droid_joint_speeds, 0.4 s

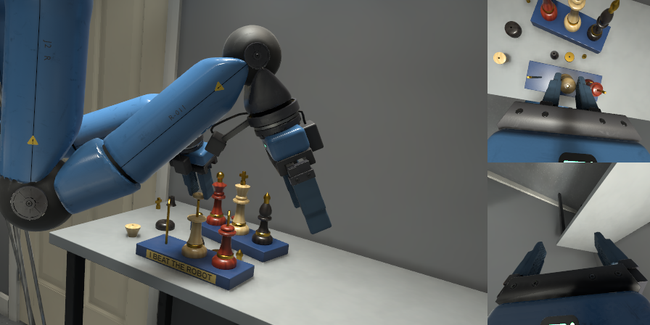R joints 26 -10 144 0 -107 4, 375 -358 281, 41 -20 -89, 49 87 3, 94. L joints -30 0 114 -23 -96 -131, 469 87 182, 43 19 -88, 41 -91 0, 30. Torso joints 784. Base. Camera -95 -835 467, 58 79 -19, 81 -57 10

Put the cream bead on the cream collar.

[0.00, 0.00, 0.00, 0.00, 0.00, 0.00, 0.00, 0.00, -0.06, -0.21, 0.01, 0.25, 0.10, 1.00, 0.000, 0.000, 0.000, 0.000]
